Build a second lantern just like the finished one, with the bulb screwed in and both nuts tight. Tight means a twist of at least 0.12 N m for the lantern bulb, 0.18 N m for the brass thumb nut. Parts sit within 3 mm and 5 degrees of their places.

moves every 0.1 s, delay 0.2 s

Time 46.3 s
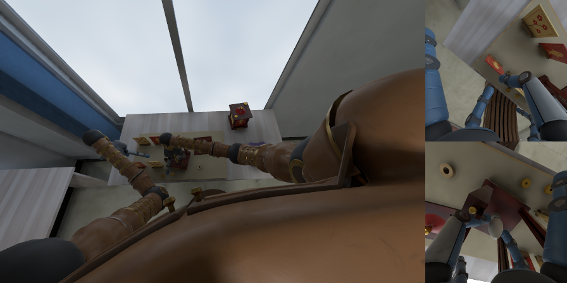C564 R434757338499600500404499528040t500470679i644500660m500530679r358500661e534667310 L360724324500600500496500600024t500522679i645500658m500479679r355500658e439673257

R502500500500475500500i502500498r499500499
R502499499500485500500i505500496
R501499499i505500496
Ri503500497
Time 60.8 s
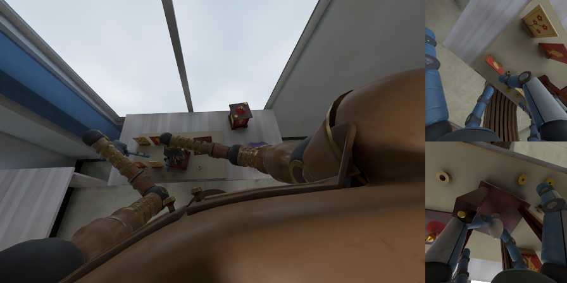C564 R435757339499600500412499548030t500475678i618500676m500524678r385500677e533668307 L360724324500600500496500600024t500522679i645500658m500479679r355500658e439673257

R501499499500489500500t500499500m500501500
R501499500500479500500t500498500m500501500
R501498500500472500500
R502498501500468500500
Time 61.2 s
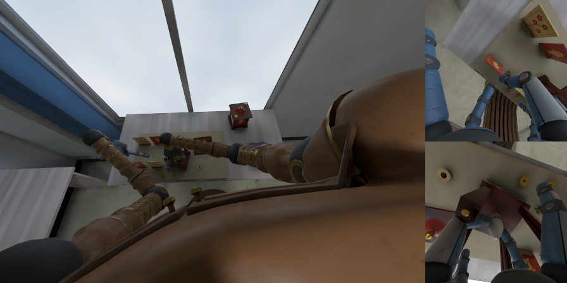C564 R434757338499600500407499537033t500473679i619500676m500525678r381500676e533667309 L360724324500600500496500600024t500522679i645500658m500479679r355500658e439673257

R502499499500469500500
R501500499500475500500i509500495m500502500r491500495
R501499500500486500500i511500493r489500494
Ri512500493r488500493
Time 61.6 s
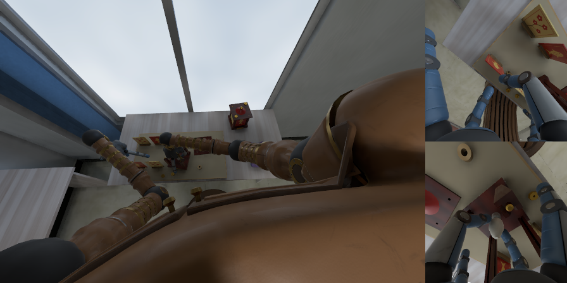C564 R435757339500600500400500497034t500472679i619500676m500526678r381500676e534666312 L360724323500600500496500600024t500522679i645500658m500479679r355500658e439673257

Ri514500491m500502500r486500491
R501500499500500500500i514500490r486500490
Ri511500491r488500491
Rt500502500i508500493m500499501r491500492
